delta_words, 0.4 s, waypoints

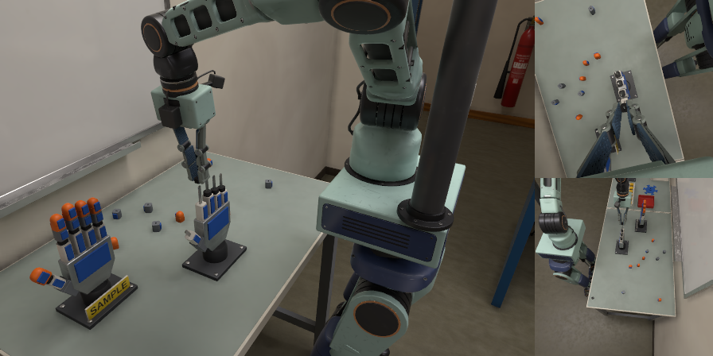R -138 388 731, 7 99 14, 88 0 -47, 13. Base. Camera 644, 0 48 88, 100 -1 0

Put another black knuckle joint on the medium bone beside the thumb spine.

R down 9 close 13 B500500500
